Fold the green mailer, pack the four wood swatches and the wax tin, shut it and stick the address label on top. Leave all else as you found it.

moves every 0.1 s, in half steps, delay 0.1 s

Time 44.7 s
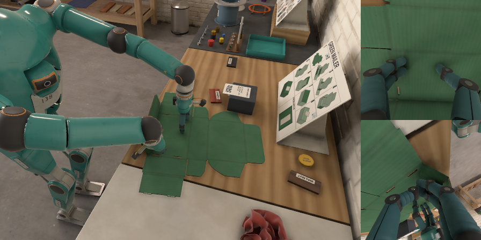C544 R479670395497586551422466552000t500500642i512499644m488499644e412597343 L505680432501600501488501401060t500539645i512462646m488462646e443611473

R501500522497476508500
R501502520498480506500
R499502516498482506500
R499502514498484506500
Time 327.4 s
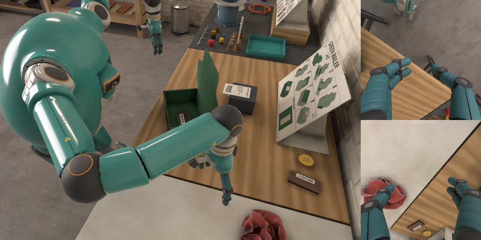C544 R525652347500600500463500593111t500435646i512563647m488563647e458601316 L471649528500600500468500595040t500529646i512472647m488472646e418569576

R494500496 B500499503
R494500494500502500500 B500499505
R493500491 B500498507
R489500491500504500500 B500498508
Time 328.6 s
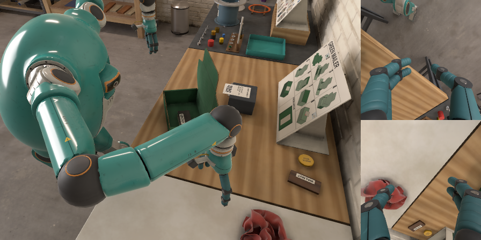C544 R525652347500600500464500593111t500435646i512563647m488563647e458597312 L465649530500600500461500592040t500529646i512472647m488472646e409569574

R475500478500506502500 B501495517
R475500478500508500500 B501495518
R475500480500508500500 B500495518
R475500478500508500500 B500495517
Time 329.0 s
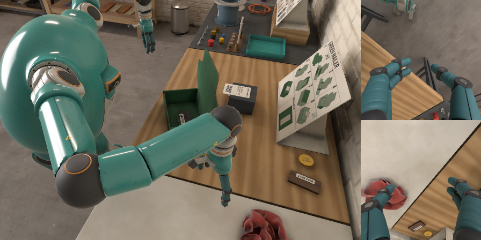C544 R525652346500600500464500593111t500435646i512563647m488563647e460593310 L461649531500600500456500590040t500529646i512472647m488472646e402569573

R475500478500506500500 B500494517
R475500478500506500500 B500494518
R475500478502508500500 B500495518
R475498478502508500500 B501495517
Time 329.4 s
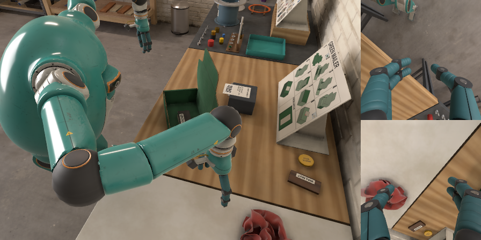C544 R525652346501600500464501593111t500435646i512563647m488563647e460589308 L456649532500600500451500587040t500529646i512472647m488472646e395569570

R475500480500506500500 B501495517
R477502480500506502500 B500495516
R479500481500506502500 B500496515
R479498483500506500500 B500496514
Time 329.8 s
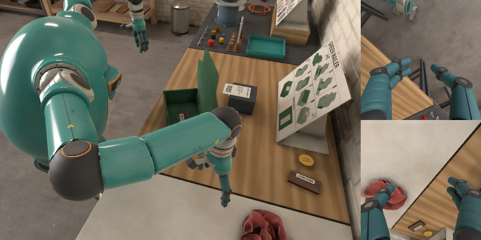C544 R525652346500600500464500593111t500435646i512563647m488563647e461583307 L452649533499600500447500585040t500529646i512472647m488472646e389569568

R481500485500506500500 B500496514
R483500485500506500500 B500496512
R485500487500504500500 B501497511
R487500487500504500500 B501497510
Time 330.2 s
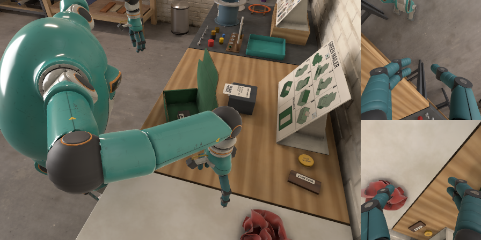C544 R524652346500600500464500593111t500435646i512563647m488563647e462578308 L448649533500600500444500583040t500529646i512472647m488472646e384569566

R489500491 B500497509
R491500491500502500500 B500498507
R492500493500502500500 B500499505
R494500496 B500499504
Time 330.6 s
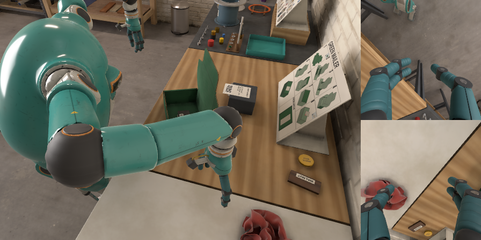C544 R525652346500600500464500593111t500435646i512563647m488563647e463575308 L446649533499600500441500581040t500529646i512472647m488472646e381569564

R496500498500502500500
hold
hold
R500500500
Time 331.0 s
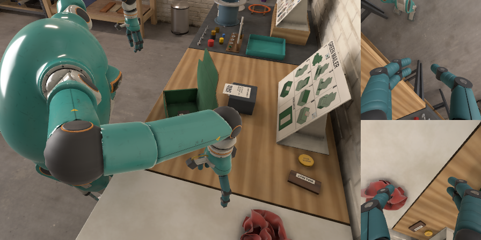C544 R525652346500600500464500593111t500435646i512563647m488563647e463573309 L445649533499600500441500581040t500529646i512472647m488472646e380569564

hold
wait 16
R498500498
R496500494 B500500502
R493500489500502500500 B500500505
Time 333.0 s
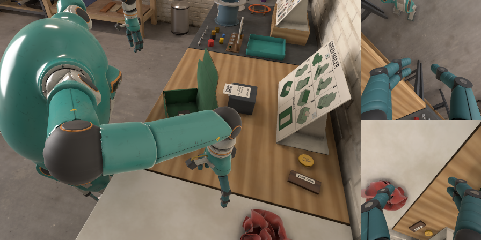C544 R524652346500600500464500593111t500435646i512563647m488563647e462573309 L445649534499600500441500581040t500529646i512472647m488472646e380569564

R491500487500504500500 B500500508
R487500483500504500500 B500500511
R484500477500506500500 B500500513
R482500473500506500500 B500500515
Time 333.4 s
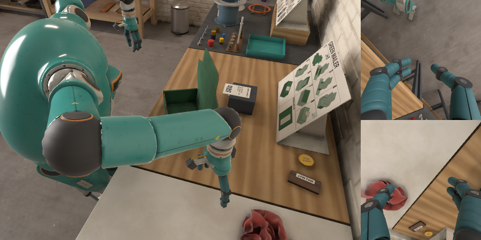C544 R524652346500600500464500593111t500435646i512563647m488563647e462570310 L442649535499600500439500579040t500529646i512472647m488472646e377569563

R480500471500506500500 B500500517
R476500466500508500500 B500500519
R474498464500510500500 B500500520
R474500462500510500500 B500500521
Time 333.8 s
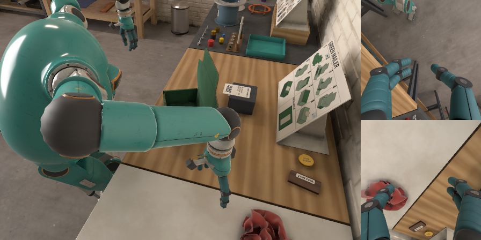C544 R524652345500600500465500594111t500435646i512563647m488563647e463564314 L437649537499600500435500576040t500529646i512472647m488472646e370569562

R473500460500508500500 B500500522
R471500458500508500500 B500500523
R471500460500510500500 B500500524
R471500460500510500500 B500500524
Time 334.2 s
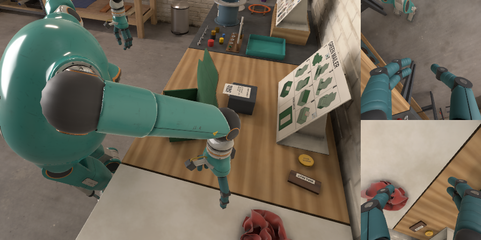C544 R524652345501600500465500594111t500435646i512563647m488563647e463558319 L429649539500600500430500571040t500529646i512472647m488472646e362569560

R473500460500510500500 B500500523
R473500460500508502500 B500500522
R474500462500508502500 B500500521
R476500464500508500500 B500500520
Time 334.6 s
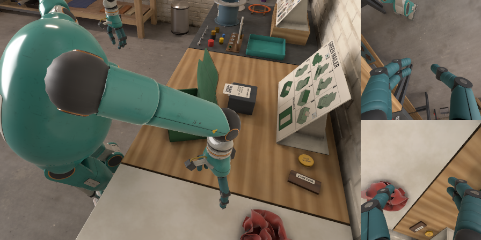C544 R524652345500600500465500594111t500435646i512563647m488563647e464554325 L422649541500600500425500566040t500529646i512472647m488472646e353569557

R478500468500508500500 B500500519
R480498471500506500500 B500500517
R482500475500506500500 B500500515
R485500479498506500500 B500500513
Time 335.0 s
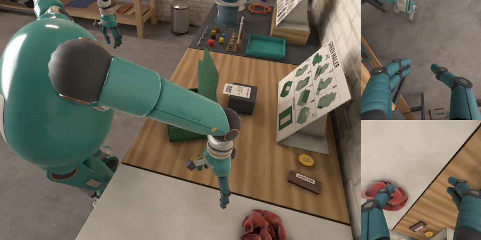C544 R524652345500600501465499594111t500435646i512563647m488563647e464551329 L416649542500600500421500562040t500529646i512472647m488472646e346569554

R489500483 B500500510
R491500485500504500500 B500500507
R495500492 B500500505
R496500496
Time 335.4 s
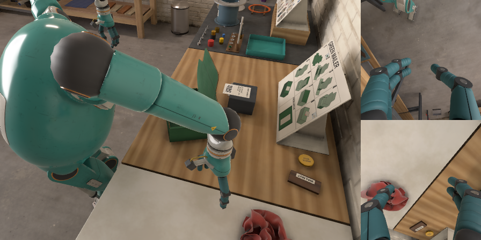C544 R524652345500600500465500594111t500435646i512563647m488563647e465550331 L413649542499600500420500560040t500529646i512472647m488472646e342569552

hold
hold
hold
R516500507500506498500t500502500
R531502514500512498500t500507501i500497501m500497501
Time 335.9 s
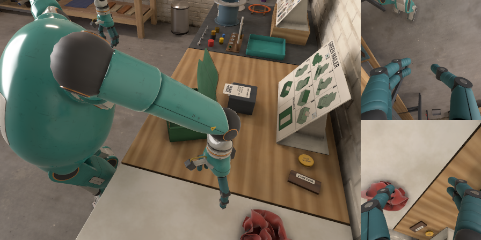C544 R524652345500600500465500594111t500435646i512563647m488563647e464550331 L412649542499600500420500559040t500529646i512472647m488472646e341569552

R549504521500518498500t500504500i500498500m500498500
R561504524500522496500t500504499i500497499m500497499
R570508529500526494500t500501499i500498499m500498499
R574512533501530492500t500505499i500494499m500494499
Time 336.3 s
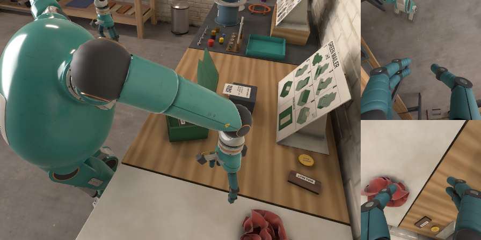C544 R534653349502600500477500597103t500440646i512560647m488561647e472553331 L412649542499600500420500559040t500529646i512472647m488472646e341569552

R580516533501532492500t500502500
R582516532501532492500t500506500i500492500m500492500
R584518530500532494500t500507500
R584516528500532494500t500508500i500494500m500494500
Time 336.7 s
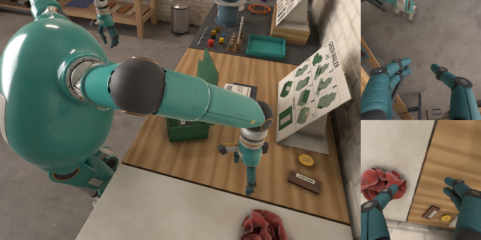C544 R551656356507600499500501600093t500444645i512554646m488554646e485562332 L412649542499600500420500559040t500529646i512472647m488472646e341569552

R582518526500530494500i500495500m500495500
R579518523500526496500t500499500i500495500m500495500
R580522527500524498500t500499500i500496500m500496500
R582524530500524498500t500501500i500496500m500495500
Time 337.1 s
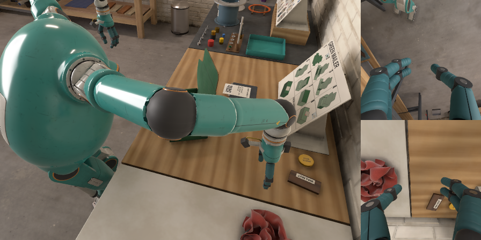C544 R569660361510600498522500598080t500451645i512548646m488548646e498577333 L412649542499600500420500559040t500529646i512472647m488472646e341569552

R584528528500524500500t500504500m500497500
R582530526498524500500t500505500i500497500m500497500
R573530523498522498500t500504500
R561524518498518498500t500503500i500498500m500498500
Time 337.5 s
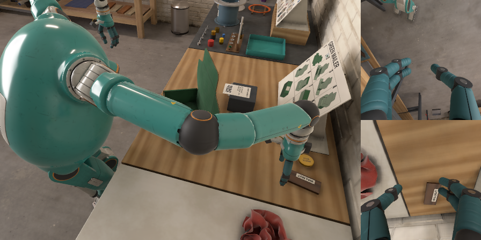C544 R586665366508600497540500592074t500453645i512544646m488544646e512598342 L412649542499600500420500559040t500529646i512472647m488472646e341569552

R547518511498512498500t500503500i500496500m500496500
R536512508500510498500t500508500i500492500m500492500
R520506503t500502500i500498500m500498500
Rt500499500i500502500m500502500
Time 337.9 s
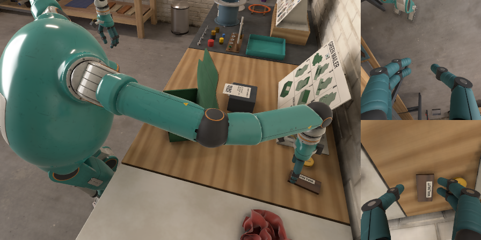C544 R597670369508600495550500587065t500458645i512540646m488540646e520606354 L412649542499600500420499559040t500529646i512472647m488472646e341569552

R500500500t500497500
hold
R502502500
R508510501
